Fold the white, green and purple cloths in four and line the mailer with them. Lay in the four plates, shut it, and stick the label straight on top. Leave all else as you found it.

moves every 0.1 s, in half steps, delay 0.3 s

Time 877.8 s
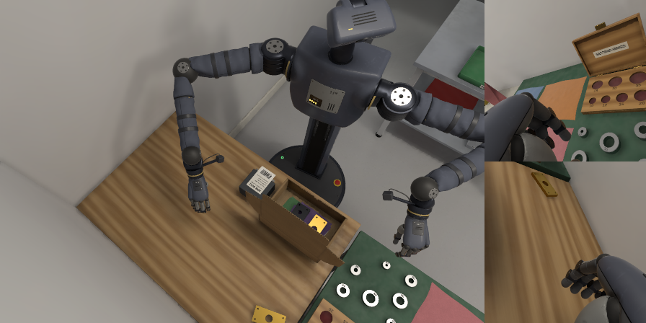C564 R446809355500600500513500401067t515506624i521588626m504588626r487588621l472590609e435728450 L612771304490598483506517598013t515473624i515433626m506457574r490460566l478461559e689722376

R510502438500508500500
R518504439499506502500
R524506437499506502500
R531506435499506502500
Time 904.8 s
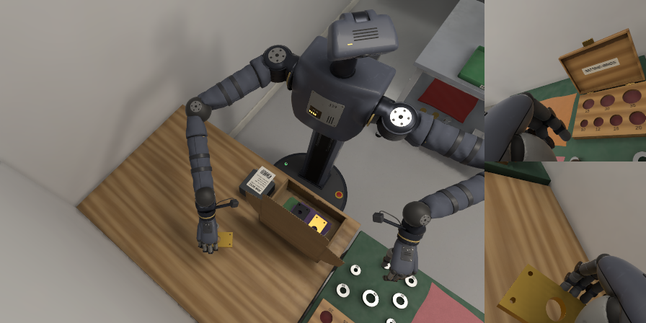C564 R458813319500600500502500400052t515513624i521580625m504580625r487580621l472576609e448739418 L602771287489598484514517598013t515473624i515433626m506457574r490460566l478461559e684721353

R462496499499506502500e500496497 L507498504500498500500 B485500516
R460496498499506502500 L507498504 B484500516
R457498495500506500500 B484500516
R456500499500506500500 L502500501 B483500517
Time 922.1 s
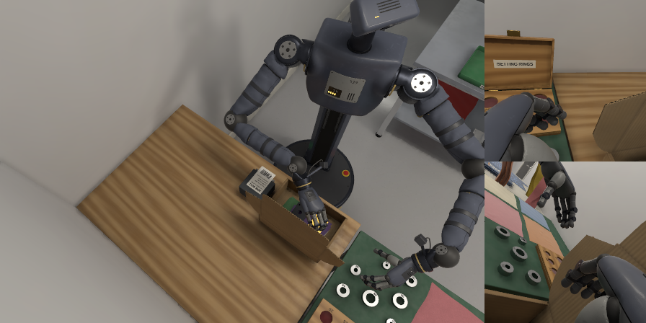C564 R555801335512587452533451420067t515506625i521588626m504587626r487588621l472589609e480775430 L593788292441570540556501583090t515505625i521400625m504401625r487400622l472401605e676747360

R493496489477522496500 L476508503503504505500e479504490
R493496489478520495500 L477504509503502503500
R493494489480520496500e543538526 L476502513503502503500
R491494489480520496500e544536522 L472502521
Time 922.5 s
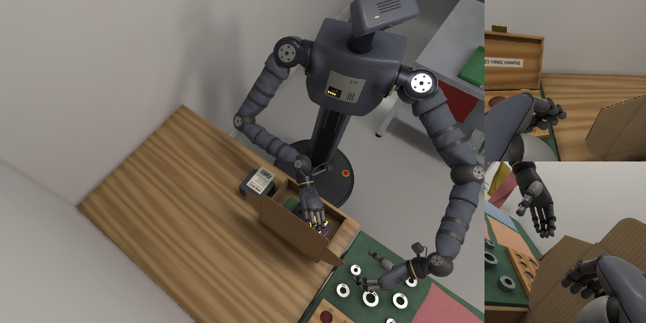C564 R553800332506578437518437424067t515506625i521588626m504587626r487588621l472589609e489787437 L588790291440565546560500580090t515505625i521400625m504401625r487400622l472401605e669749358

R489494485480520493500e547534522 L463500529
R487494484480520493500e550530518 L460500535
R487494484481520495500e550524516 L456500539
R490496487485516496500e541518511 L463500534
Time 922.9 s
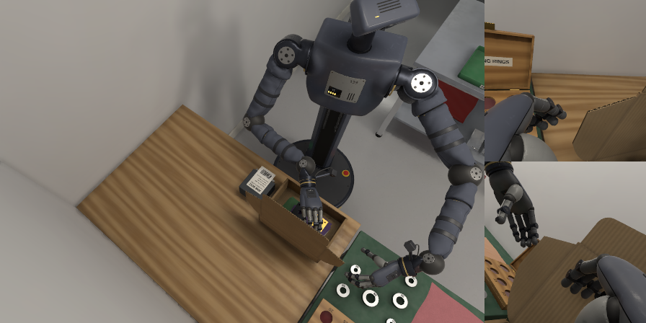C564 R551798329499567426505426433067t515506625i521588626m504587626r487588621l472589609e498795442 L582791296439564547561500579090t515505625i521400625m504401625r487400622l472401605e669750358

R494498492488510498500e526510506 L475498523
R498500496493506499500 L488500511
hold
R500500500 L499500502
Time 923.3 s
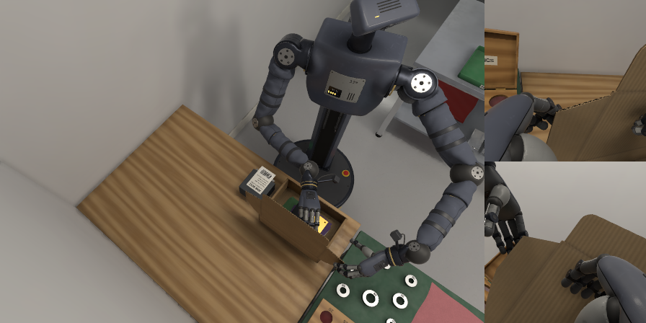C564 R549797326492559419495419442067t515506625i521588626m504587626r487588621l472589609e507798445 L574791303439564547561500579090t515505625i521400625m504401625r487400622l472401605e670750359

hold
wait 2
L502500501
L505498504
L506498508
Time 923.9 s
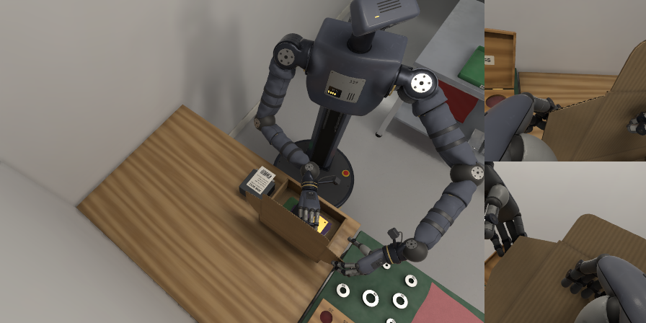C564 R549797326491558419495418443067t515506625i521588626m504587626r487588621l472589609e507799445 L573790303439564547561500579090t515505625i521400625m504401625r487400622l472401605e670750359

L508498509
L509498511498500499500
Rr501500500 L509498511
L507498511
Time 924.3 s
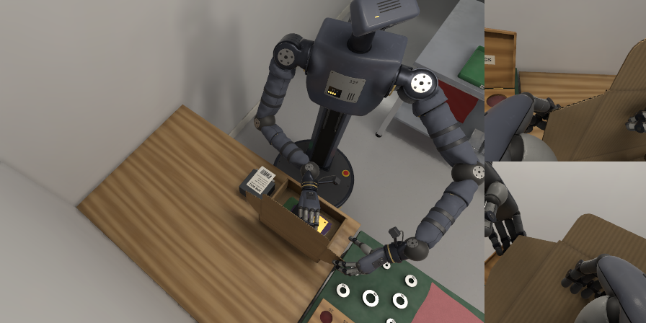C564 R549797326491558419495418443067t515506625i521588626m504587626r487588621l472589609e507799445 L575790305439564547561500579090t515505625i521400625m504401625r487400622l472401605e672750359

Rl500501499 L507500511i500501500
Rl500502499 L507500511
Rl499503499 L508498509
Rr499501500l499503499 L508498509i500502501
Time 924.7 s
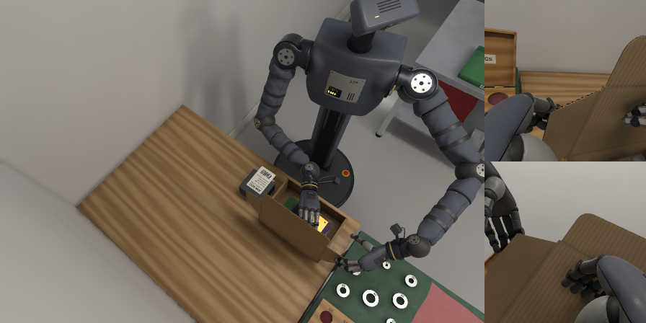C564 R549797326491558419495418443067t515506625i521588626m504587626r488588621l473589609e507799445 L576790307440565546561500579090t515505625i521400625m504401625r487400622l472401605e675749361

Rl500501500 L507498511i501503501
Rl499501500 L505498512
Rl499502499 L504498514i500505501m500501500
Rr499501501l499503499 L504500514i500506502
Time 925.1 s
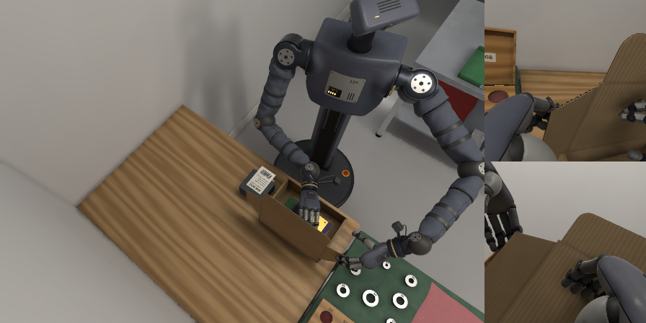C564 R549797326491557419495418443067t515506625i521588626m504587626r488587621l473588610e507799445 L578790309440565546561500579092t515505625i521398625m504400625r487400622l472401605e677749362

Rl499504499 L504500514i500507502
Rr499502501l499503499 L503500515i501508502
L503500515i501509502
Rr499502500 L501500514
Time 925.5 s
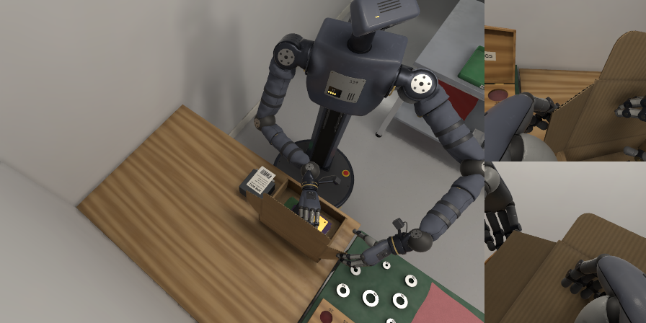C564 R549797326491557419495418443067t515506625i521588626m504587626r488587622l473589609e508799445 L579790311439565546561500579092t515505625i521397625m504400625r487400622l472401605e679748363

L501500511i500509502
L501500508
Li500509502
Li500509501
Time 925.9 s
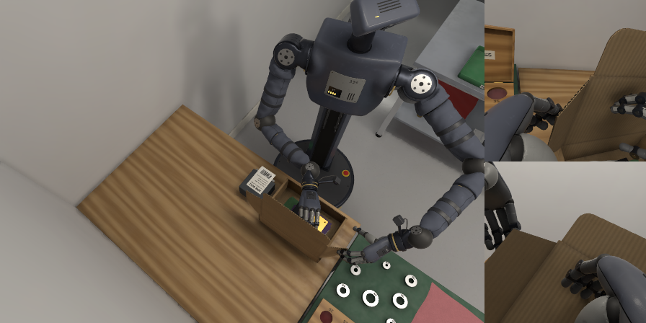C564 R549797326491557419495418443067t515506625i521588626m504587626r487587622l473590609e508799445 L579790313439565546561500580091t515505625i521399625m504401625r487400622l472401605e681748364

Rr499502500 Li500509501
hold
Rl499500500
hold
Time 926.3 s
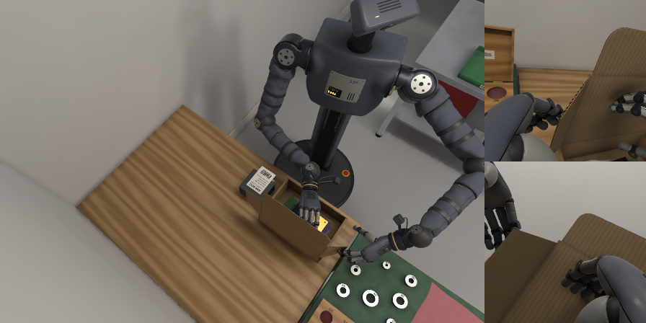C564 R549797326491557419495418443067t515506625i521588626m504587626r487587622l473590609e508799445 L579790313439565546561500580089t515505625i521401625m504401625r487400622l472401605e681748364

Rr500503499
L499500504
Rl500499500 L498502509i501506501
Rr500502500 L498504514502502501500i501505501
L498506514
Rl499500500 L498506514
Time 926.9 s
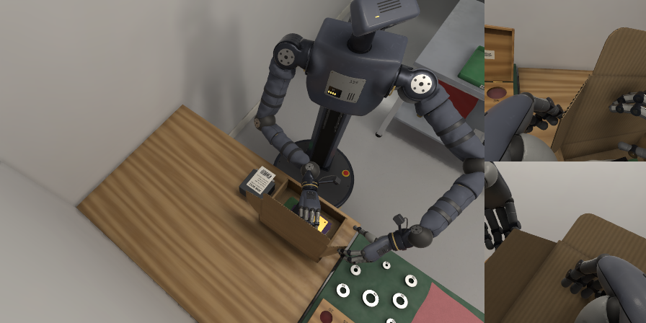C564 R549797326491557419495418443067t515506625i521588626m504587626r487589621l473590609e508799445 L579790314439565546561500580089t515505625i521402625m504401625r487400622l472401605e681748364

L498504514
Rr499501501 L498504514i499505502
L497504516
L499504517
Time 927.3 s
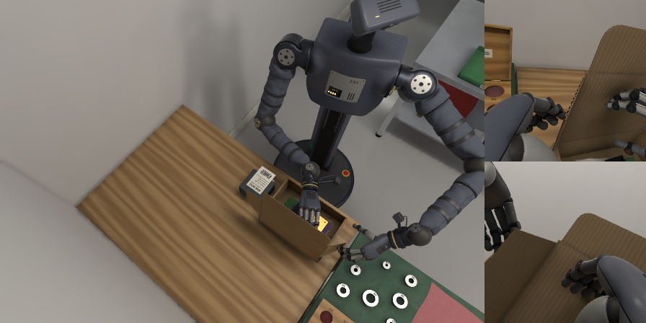C564 R549797326491557419495418443067t515506625i521588626m504587626r488588621l473589609e508799445 L579790316439564546561500579089t515505625i522402625m504401625r487400622l472401605e682748365

L497504516i500506501
L496502515i500505501
L496502515
L494502516
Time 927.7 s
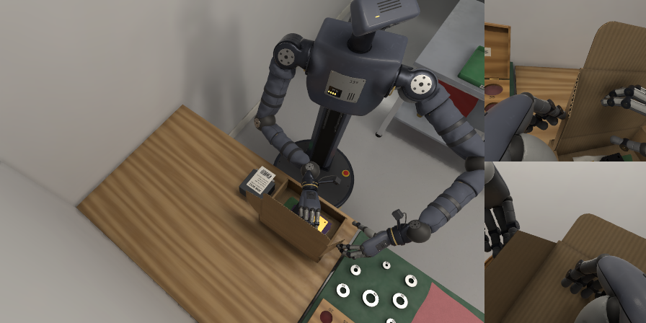C564 R549797326491557419495418443067t515506625i521588626m504587626r487588622l472589609e508799445 L579791318439564546561500580090t515505625i521401626m504401625r487400622l472401605e684748366

Rr500501500 L494502516i501505500
L492500512
L491500511e498494496
Rl501500500 L490500512i501503501e498494496
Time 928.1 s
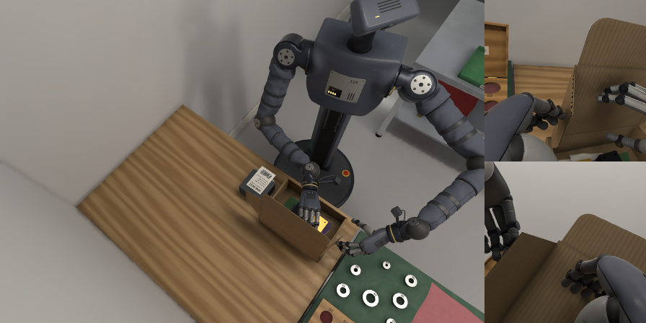C564 R549797326491557419495418443067t515506625i521588626m504587626r487588622l472589609e508799445 L579791321439564547561500579090t515505625i520401626m504401625r487400622l472401605e684747367

L490500512e500494497
L490500512i502502501e497500497
L490500512
L487500512
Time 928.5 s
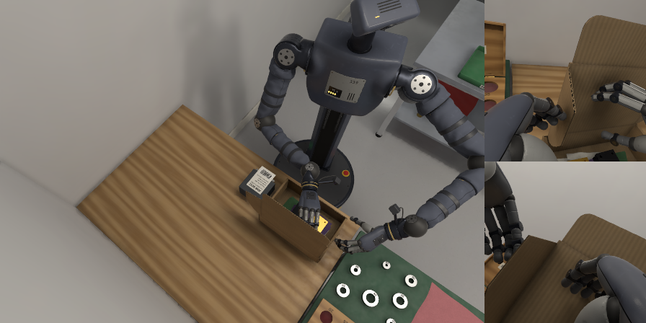C564 R549797326491557419495418443067t515506625i521588626m504587626r487588622l473589609e507799445 L578791323439564547561500579089t515505625i520402625m504401625r487400622l472401605e685746366

L488500511
L489500509i501502500
Rr500500501
L493500505
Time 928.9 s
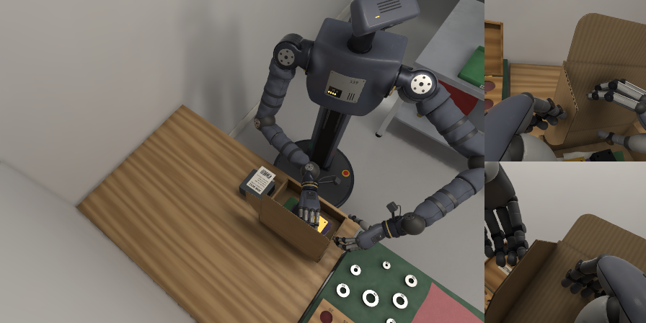C564 R549797326491558419495418443067t515506625i521588626m504587626r487588622l473589609e507799445 L576791324439564547561500579089t515505625i521402626m504401625r487400622l472401605e684746366

hold
hold
Rr500500499 L497500503i501501501
hold
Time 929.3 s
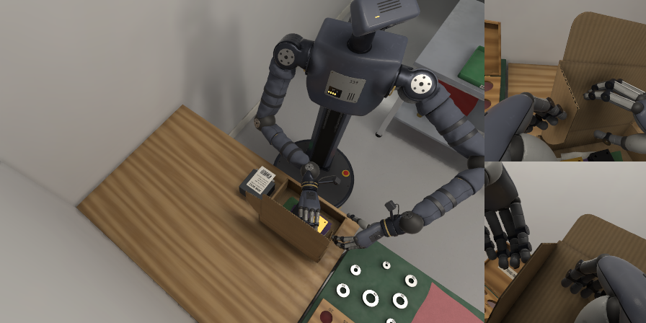C564 R549797326491558419495418443067t515506625i521588626m504587626r487588622l473589609e507799445 L575791325439564547561500579089t515505625i521402625m504401625r487400622l472401605e684746366

hold
Li501501500
L500500500t500497500i500504500m500505500r500505500l500503501
L505498494t500490500i500510500m500512500r500512500l500509504
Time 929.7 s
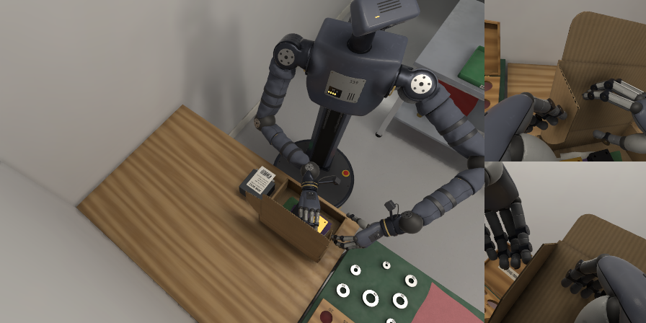C564 R549797326491558419495418443067t515506625i521588626m504587626r487588622l473589609e507799445 L575791325439564547561500579089t515505625i521402626m504401625r487400622l472401605e684746366

L512496486t500490500i500511500m500512500r500512500l500507503
L522488477t500491499i500510499m500512500r500512500l501509503
L526478469t500491499i500510499m500512500r500512500l501512501
L520470467498500499500t500491500i500510500m500505500r500505500l500510500
L509462471497500495500t500496500i500506500m500505500r500505500
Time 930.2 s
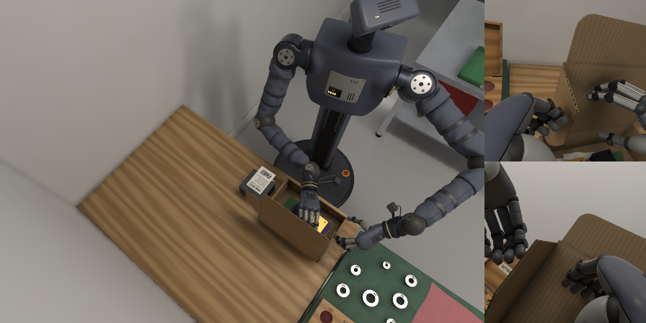C564 R549797326491558419495418443067t515506625i521588626m504587626r488588621l473589609e507799445 L578790322439564547561500579066t515494625i521413625m504414625r487413622l473411609e685746367

L501452474492498488500t500497500i500504500
L495444478489496483500t500497500
L492438478486496480500t500499500i501500500
L490438478484498479500t500495500i500503500m500502500e484456479
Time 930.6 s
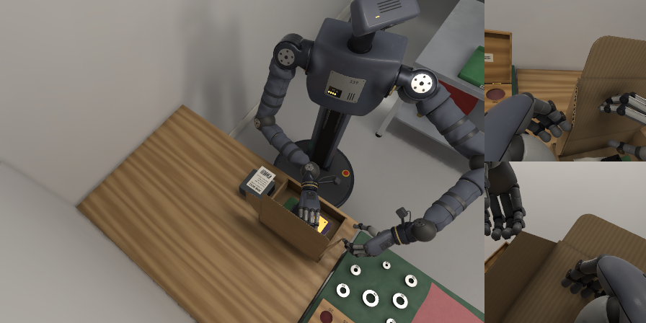C564 R549797326491558419495418443067t515506625i521588626m504587626r488588621l473589609e507799445 L581782316442568545561500580050t515487624i520422625m504422625r487422622l473421609e684743365

L487442478484498479500t500499500i500499500m500501500e478458476
L481444482486500480500t500493499i500503500m500501500e477462478
L475444489486500480500t500500499i500499500m500499500e472464477
L467442496484500481500t500501500e470462477
